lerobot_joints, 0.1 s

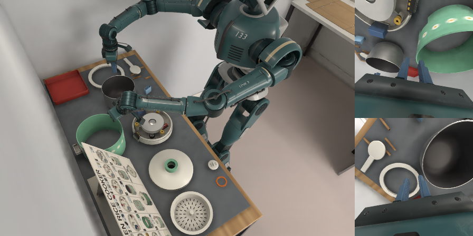R joints 74 51 -75 81 80 -90 53, 526 -335 143, 0 0 -100, 42 91 0, 24. L joints 78 3 -78 40 95 -66 -44, 632 -42 157, 12 -51 -85, 97 25 -1, 24. Torso joints 449. Base. Camera 806 659 1046, -35 -50 -79, -86 52 5
{"right_j1.pos": 73.6, "right_j2.pos": 51.5, "right_j3.pos": -74.7, "right_j4.pos": 81.1, "right_j5.pos": 79.7, "right_j6.pos": -90.4, "right_j7.pos": 52.9, "right_grip.pos": 22, "left_j1.pos": 78.5, "left_j2.pos": 3.0, "left_j3.pos": -77.6, "left_j4.pos": 40.4, "left_j5.pos": 95.4, "left_j6.pos": -65.6, "left_j7.pos": -44.0, "left_grip.pos": 22, "t1.pos": 449.4, "forward.pos": 0.0, "left.pos": 0.0, "turn_left.pos": 0.0}

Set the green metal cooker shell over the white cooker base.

{"right_j1.pos": 71.9, "right_j2.pos": 56.4, "right_j3.pos": -76.1, "right_j4.pos": 76.4, "right_j5.pos": 80.3, "right_j6.pos": -86.3, "right_j7.pos": 45.8, "right_grip.pos": 22, "left_j1.pos": 78.0, "left_j2.pos": 2.0, "left_j3.pos": -77.4, "left_j4.pos": 38.8, "left_j5.pos": 95.3, "left_j6.pos": -64.5, "left_j7.pos": -45.3, "left_grip.pos": 22, "t1.pos": 449.0, "forward.pos": 0.0, "left.pos": 0.0, "turn_left.pos": 0.0}
